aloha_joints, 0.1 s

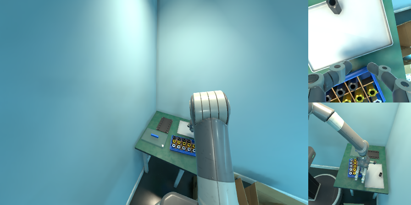R joints -27 38 -27 103 4 43 97, 640 20 901, 13 -12 -98, -40 -91 6, 30, tips 0 -28 176, 30 121 160, 0 25 178, -30 121 160. Torso joints 755. Base. Camera 22 184 1637, 75 25 -62, 32 -95 0
[-0.468, 0.658, -0.476, 1.795, 0.064, 0.745, 1.689, 0.19, 0.000, -0.028, 0.176, 0.030, 0.121, 0.160, 0.000, 0.025, 0.178, -0.030, 0.121, 0.160, 0.755, 0.000, 0.000, 0.000]

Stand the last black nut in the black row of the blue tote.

[-0.382, 0.722, -0.407, 1.649, 0.046, 0.761, 1.526, 0.20, 0.000, -0.028, 0.176, 0.030, 0.124, 0.158, 0.000, 0.025, 0.178, -0.030, 0.124, 0.158, 0.755, 0.000, 0.000, 0.000]
